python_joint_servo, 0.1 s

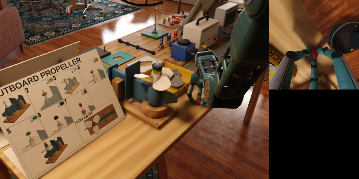R joints 28 21 68 -12 -51 -162, 503 -244 20, 0 0 -100, -75 67 0, 18, tips 0 -16 152, 16 9 152, -15 9 152. Torso joints 758. Base. Camera -204 387 674, 76 -35 -55, -41 -91 0
arm.servo_j([0.487, 0.375, 1.187, -0.203, -0.888, -2.828])
arm.gripper.move(0.018)
arm.move_thumb(0.000, -0.016, 0.152)
arm.move_index(0.016, 0.009, 0.152)
arm.move_middle(-0.015, 0.009, 0.152)
torso.move(0.758)
base.move(0.000, 0.000, 0.000)

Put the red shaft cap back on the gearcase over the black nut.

arm.servo_j([0.486, 0.370, 1.233, -0.197, -0.927, -2.838])
arm.gripper.move(0.003)
arm.move_thumb(0.000, 0.003, 0.142)
arm.move_index(-0.009, -0.006, 0.136)
arm.move_middle(0.011, -0.006, 0.135)
